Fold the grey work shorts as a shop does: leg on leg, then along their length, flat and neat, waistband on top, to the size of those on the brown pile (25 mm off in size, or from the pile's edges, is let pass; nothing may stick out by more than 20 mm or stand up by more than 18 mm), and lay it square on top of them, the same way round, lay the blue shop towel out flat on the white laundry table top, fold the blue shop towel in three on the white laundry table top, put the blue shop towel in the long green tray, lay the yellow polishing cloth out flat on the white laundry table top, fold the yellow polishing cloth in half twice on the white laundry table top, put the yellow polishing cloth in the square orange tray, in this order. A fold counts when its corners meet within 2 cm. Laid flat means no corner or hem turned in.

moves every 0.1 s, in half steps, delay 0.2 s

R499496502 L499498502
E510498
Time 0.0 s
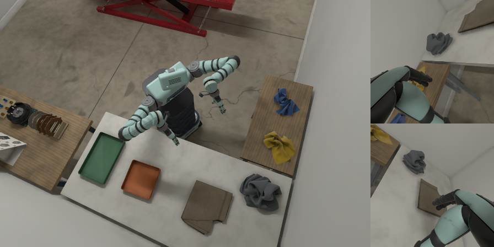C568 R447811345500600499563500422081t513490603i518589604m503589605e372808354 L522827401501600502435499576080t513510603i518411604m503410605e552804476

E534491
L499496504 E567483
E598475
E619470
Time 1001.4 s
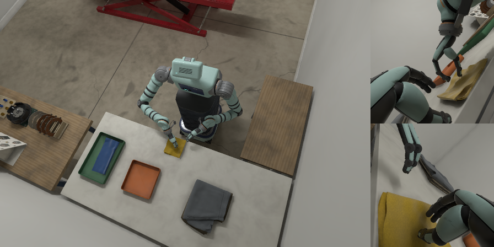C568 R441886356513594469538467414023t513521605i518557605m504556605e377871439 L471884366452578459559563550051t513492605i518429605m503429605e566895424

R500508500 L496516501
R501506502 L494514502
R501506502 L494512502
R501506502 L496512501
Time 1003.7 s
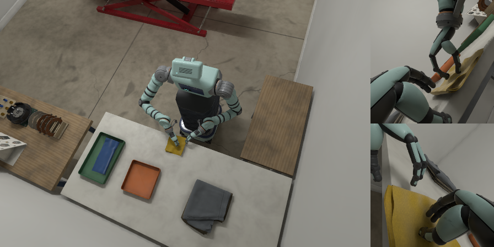C568 R443890361513594469538466414020t513524604i518557605m504556605e378875443 L469891365452578459559563550051t513493605i518429605m503428605e565896426

R505500513t501493501
R504500509
hold
hold
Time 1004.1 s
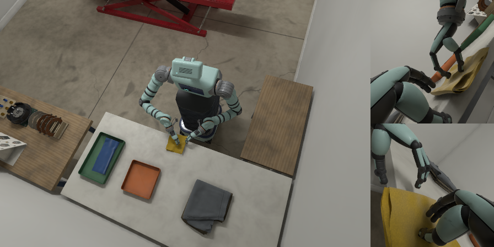C568 R444890363512594469538466414022t513523604i518557605m504556605e379876444 L469891365452578459559563550051t513493605i518429605m503428605e565896426

hold
R502502506t501494502
R503502510
R503502510
R502500508t502492501
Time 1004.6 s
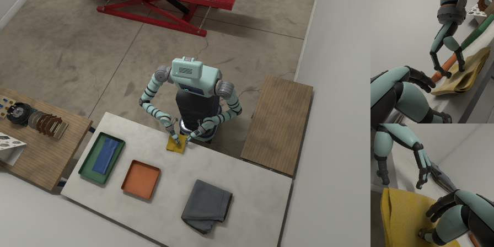C568 R444890364512594469538466414021t512523604i518557605m504556605e379876445 L469891365452578459559563550051t513493605i518429605m503428605e565896426

R500494506
R499486502
R500480500
R499476502t499501500
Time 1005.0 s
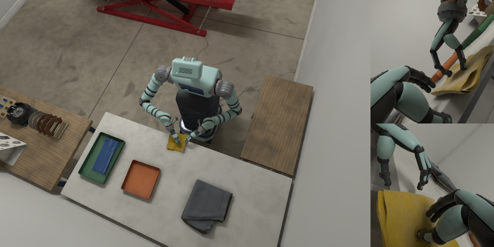C568 R444889365513594469538467414025t514519605i518557605m504556605e378876445 L469891365452578459559563550051t513493605i518429605m503428605e565896426

R496478507496504499500t499505499
R491480515491508496500
R483480523488508495500t499504499
R475482531488508495500
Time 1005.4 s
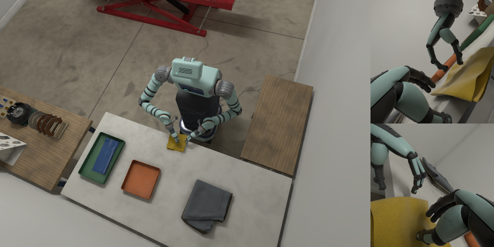C568 R443885366513593467536464414025t513519605i518557605m504556605e378875445 L469891365452578459559563550051t513493605i518429605m503428605e565896426

R466486538486508495500
R461488539486506495500
R467492531491506496500
R477494523495504497500
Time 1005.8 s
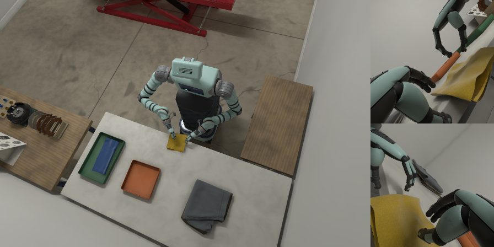C568 R437882373514589457529455416022t513522604i518557605m504556605e375878456 L469891365452578459559563550051t513493605i518429605m503428605e565896426

R489496513498502499500
R497498505
hold
hold
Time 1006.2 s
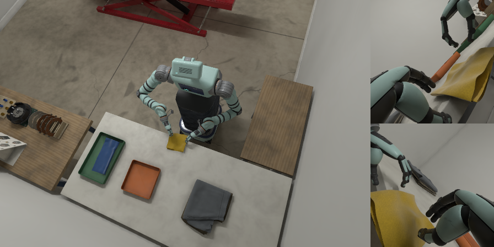C568 R433881377515587453526451417022t513522604i518557605m504556605e372877465 L469891365452578459560563550051t513493605i518429605m503428605e565896426

R490498509494504500500t500494500i500506500m500506500
R478500518487508497500t500489500i500512500m500512500
R471506522482510494500t500486500i500514500m500514500
R469512523478512493500t500490500i500509500
R479514516481510497500
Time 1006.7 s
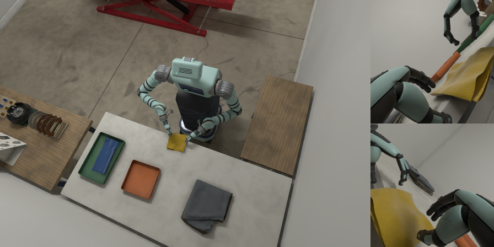C568 R430881379514585449523447419033t513517605i518562605m504562605e372878471 L469891365452578459560563550051t513493605i518429605m503428605e565896426

R492514508487508497500
R497516503
R498518501
R500520500
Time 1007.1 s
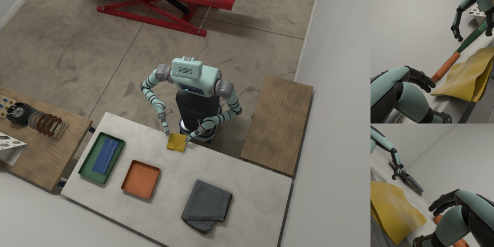C568 R426884382513577437516436425052t513507605i518571605m504571605e378883485 L469891365452578459560563550051t513493605i518429605m503428605e565896426

R502524499
R502520499
R500514500
R500506500
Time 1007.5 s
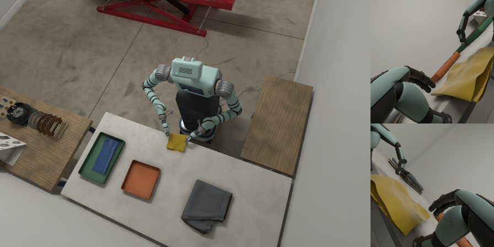C568 R425890381513576436515435425052t513507605i518571605m504571605e380885487 L469891365452578459560563550051t513493605i518429605m503428605e565896426

hold
hold
R500498500t500498500i500502500m500502500 L499500502498500501500t500502500i500498500m500498500
R499500496498498501500 L495502503499502502500
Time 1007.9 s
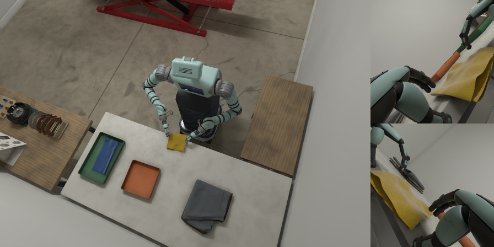C568 R425892381512576436515435425052t513507605i518571605m504571605e381885488 L469891365452578459560563550051t513493605i518429605m503428605e565896426

R501502496496498499500 L492504502499504502500
R501502498496498499500 L490508501497504503500
R501500498496498499500 L490508501497506505500
R503502497496498499500 L490506501497506505500
